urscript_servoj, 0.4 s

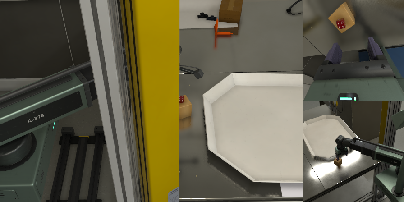R joints -32 78 78 0 -90 33, 522 294 916, 0 0 -100, -2 -100 0, 71. Torso joints 629. Camera 504 -762 1899, -3 72 -70, 100 0 -5
servoj([-0.5569, 0.078, 0.078, 0.0007, -1.5657, 0.5757])
rq_move(62)
set_torso([0.629])

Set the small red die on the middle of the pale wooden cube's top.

servoj([-0.5565, 0.048, 0.048, 0.0007, -1.5667, 0.5753])
rq_move(1)
